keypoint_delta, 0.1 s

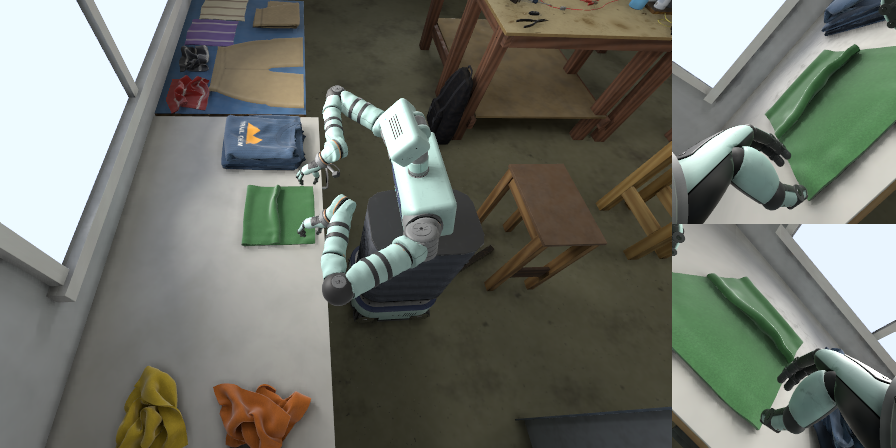R -45 1074 868, -3 100 0, -100 -3 -8, 36, tips 13 15 105, 18 64 105, 3 64 105. L -25 1077 633, -3 100 0, 100 3 8, 36, tips 13 -15 104, 18 -64 105, 4 -64 105. Base. Camera 1932, 5 85 53, 100 -6 0

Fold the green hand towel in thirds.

R500502500497499500506499501t500502500i500499500m500499500 L500500500496501500505501501t500499500i500502500m500501500
